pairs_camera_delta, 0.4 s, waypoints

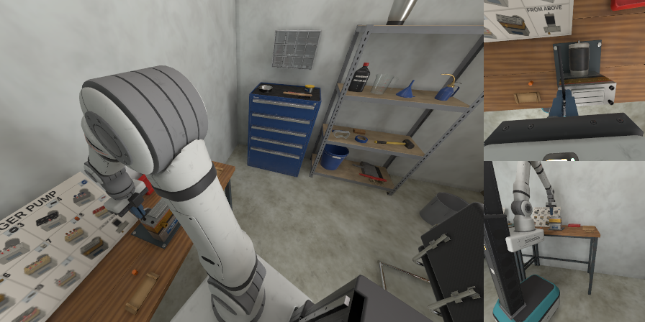R -365 188 579, 0 76 65, 32 -61 72, 4. Base. Head -51 40. Camera 1496, 0 -76 -64

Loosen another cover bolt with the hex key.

position x=+1 y=+8 z=+5 rotation rx=+0.0 ry=+0.0 rz=+0.0 grip=-4 | base forward=+0 left=+0 turn_left=+0.0
